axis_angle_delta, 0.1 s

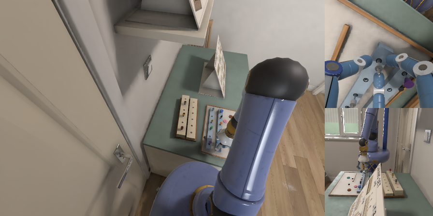R 378 -55 47, 0 0 -100, 0 100 0, 24, tips 0 -20 146, 18 10 146, -18 10 147. Base. Camera 11 172 782, 57 17 -80, 28 -96 0

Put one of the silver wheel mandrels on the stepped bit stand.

position: 0.0 0.0 0.0; gripper: 1.6; thumb: 0.0 0.4 0.0; index: -0.4 -0.2 0.0; middle: 0.5 -0.3 0.0
